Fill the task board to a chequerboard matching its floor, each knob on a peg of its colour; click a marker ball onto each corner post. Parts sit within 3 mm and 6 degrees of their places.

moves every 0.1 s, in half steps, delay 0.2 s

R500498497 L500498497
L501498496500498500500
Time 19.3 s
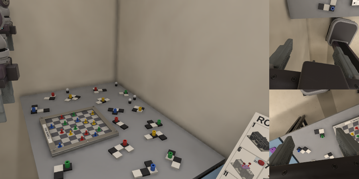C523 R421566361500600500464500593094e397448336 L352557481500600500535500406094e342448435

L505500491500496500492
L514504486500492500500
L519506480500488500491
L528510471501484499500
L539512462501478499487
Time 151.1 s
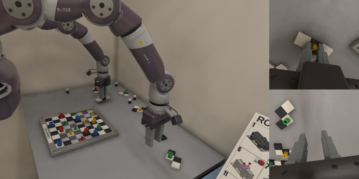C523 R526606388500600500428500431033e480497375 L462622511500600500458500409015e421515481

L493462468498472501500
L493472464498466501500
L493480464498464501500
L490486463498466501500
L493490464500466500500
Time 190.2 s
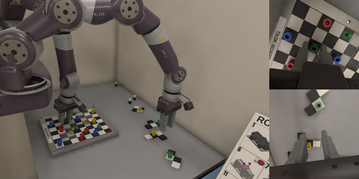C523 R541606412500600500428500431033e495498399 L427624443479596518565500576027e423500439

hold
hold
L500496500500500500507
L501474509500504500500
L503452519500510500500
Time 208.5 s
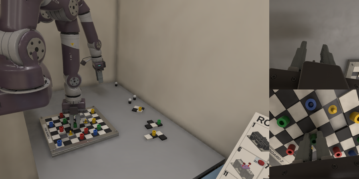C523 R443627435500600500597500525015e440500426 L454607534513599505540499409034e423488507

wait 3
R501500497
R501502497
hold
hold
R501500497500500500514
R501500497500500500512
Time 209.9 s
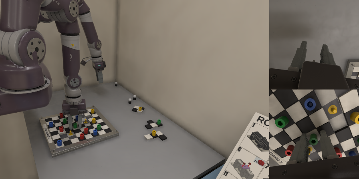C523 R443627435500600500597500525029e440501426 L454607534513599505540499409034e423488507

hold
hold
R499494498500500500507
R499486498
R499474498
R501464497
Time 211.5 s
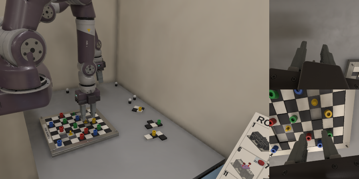C523 R459613434500600500579500562034e453486426 L454607534513599505540499409034e423488507

R548502497501464497500
R547502498501464497500
R548500497500466500500
R549500494500466500500e532504486 Le501502502
R547500495501466497500
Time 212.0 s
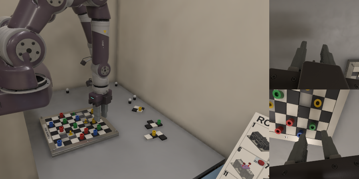C523 R473613434499600500553500585034e465487426 L454607534513599505540499409034e423488507

R547498498501466497500
R548496497500464500500
R552496499500464500500
R548498497499466498500
R546498497501466497500
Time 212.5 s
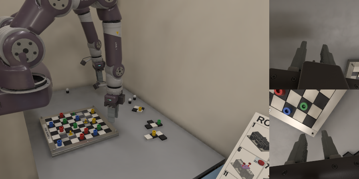C523 R488613434499600500518500598034e475488422 L454607534513599505540499409034e423488507

R546500497502466499500
R547500498500466500500
R548500497499464498500
R549500494499464498500
R549498494500466500500
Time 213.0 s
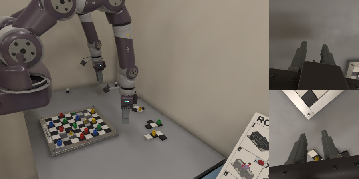C523 R502613433500600500484500599034e481491418 L454607534513599505540499409034e423488507

R547496495500466500500
R546496497502466499500
R544498498502466499500
R543500500499466498500
R542502499499468498500
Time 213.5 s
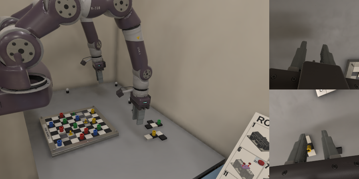C523 R515613433499600501452499588034e486495415 L454607534513599505540499409034e423488507

R540504500501472497500
R538508499502474499500
R535512499500474500500
R533514500499476498500
R531518499501480497500
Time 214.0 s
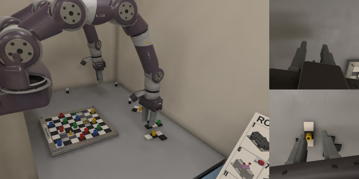C523 R527615433499600500429499571034e491501414 L454607534513599505540499409034e423488507

R525522498502482499500
R515530497500488500500
R508536497499494498500
R501532497
R496526498502498499500
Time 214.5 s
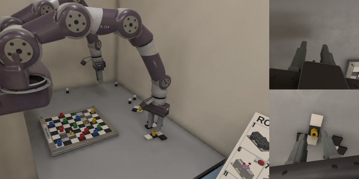C523 R533623432499600500420500560034e495511413 L454607534513599505540500409034e423488507

R497520499
R499514498
R499508498
R499506498
hold
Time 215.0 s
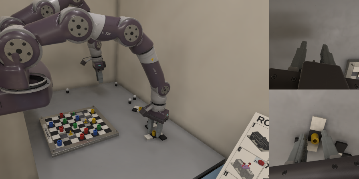C523 R533629432500600500419500559034e495515414 L454607534513599505540500409034e423488507

hold
R497498499500500500466
hold
hold
hold
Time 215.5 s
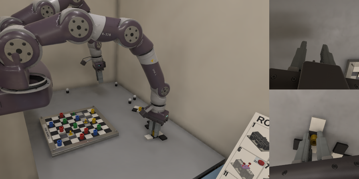C523 R533629432500600500419500559015e495516414 L454607534513599505540499409034e423488507

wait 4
R498498501
hold
hold
hold
R499492498
R499484498
R499474498
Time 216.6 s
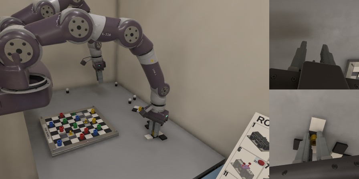C523 R533629433500600500419500559014e495516414 L454607534513599505540499409034e423488507

R499466498
R491454501500496500500
R478448503500488500500
R462448508500480500500
R448454512498472501500
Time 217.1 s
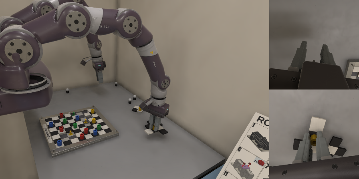C523 R531619433500600501417500556014e493506413 L454607534513599505540500409034e423488507

R442468514498466501500
R437482513499466503500
R437490513501466502500
R436496511500464500500
R437498510500464500500
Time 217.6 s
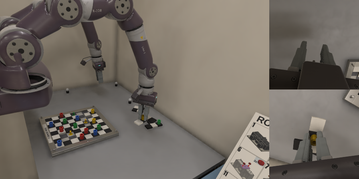C523 R516611437500600500404500528014e485494417 L454607534513599505540499409034e423488507

R436498508501464502500
R436498508501466502500
R436496508500466500500
R437498510498466501500
R437500513499466503500
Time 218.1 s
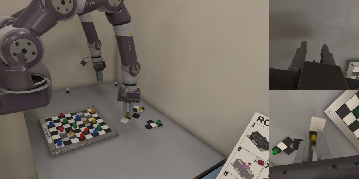C523 R498611440501600500400501494014e477489422 L454607534513599505540499409034e423488507

R436498508501464502500
R438496507501464502500
R439498509500466500500
R443502511500466500500
R441500512501466502500
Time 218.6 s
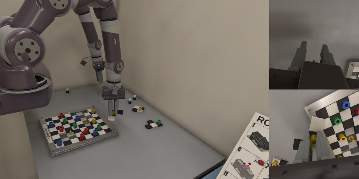C523 R483611443500600500407500464014e469487426 L454607534513599505540499409034e423488507

R439496513501466502500
R440498510500466500500
R442500509500468500500
R447504506501472502500
R454506506501474502500
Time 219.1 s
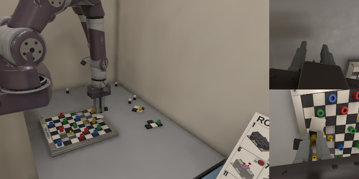C523 R465611447500600500426500433014e457486433 L454607534513599505540499409034e423488507

R457510507500476500500
R461514506500480500500
R467518505500484500500
R474520505501486502500
R485522503
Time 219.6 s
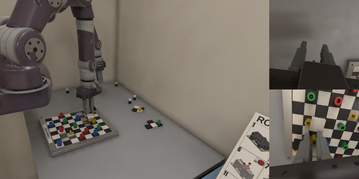C523 R453615449500600499441500419014e449489438 L454607534513599505540499409034e423488507

R493520497500498500500
R498514497500498500500
R501508497
hold
hold
